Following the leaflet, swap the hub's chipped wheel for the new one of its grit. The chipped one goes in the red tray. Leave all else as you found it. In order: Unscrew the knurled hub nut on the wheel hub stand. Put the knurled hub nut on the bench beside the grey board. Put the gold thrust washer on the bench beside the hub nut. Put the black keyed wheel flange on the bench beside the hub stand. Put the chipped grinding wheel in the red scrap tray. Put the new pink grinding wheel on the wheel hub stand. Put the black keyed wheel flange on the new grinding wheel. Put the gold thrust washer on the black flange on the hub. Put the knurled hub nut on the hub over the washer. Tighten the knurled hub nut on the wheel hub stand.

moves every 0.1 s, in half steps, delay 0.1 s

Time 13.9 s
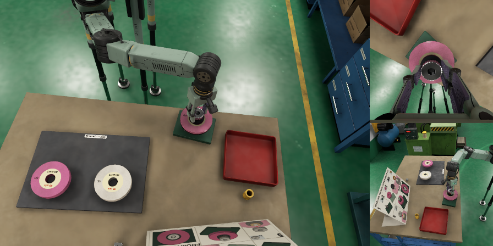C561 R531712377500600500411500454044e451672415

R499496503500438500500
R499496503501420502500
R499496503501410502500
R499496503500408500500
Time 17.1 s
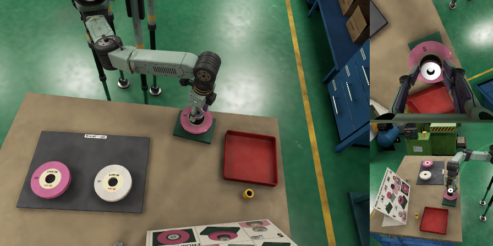C561 R530711377500600500557500582058e452678413

R500502500500516500500
R500500500500534500500
R500500500500564500500
R500500500500592500500
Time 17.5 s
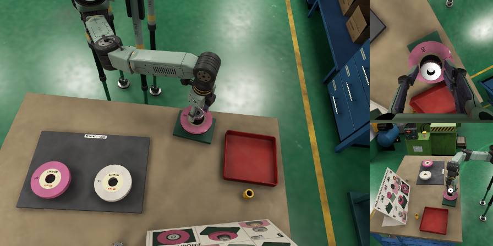C561 R530712377500600500570500571058e452678413

R500500500500606500500
R500500500500608500500
R500500500500608500500
R500500500500608500500
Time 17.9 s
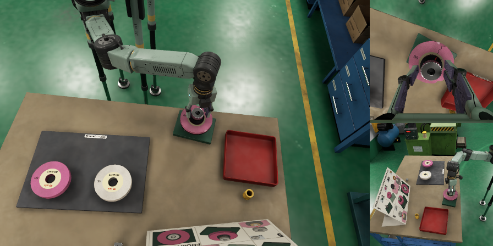C561 R530712377500600500600500504058e452677414

R500498500500608500500
R500498500500608500500
R500500500500606500500
R500500500500606500500
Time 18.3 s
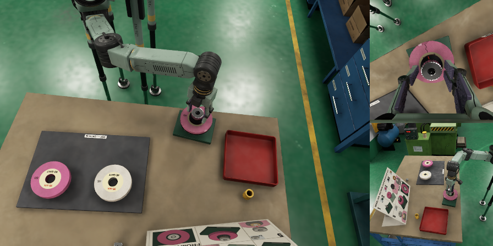C561 R530711377500600500573500432058e452675414

R500500500500606500500
R500500500499606498500
R500500500499608498500
R500498500500606500500
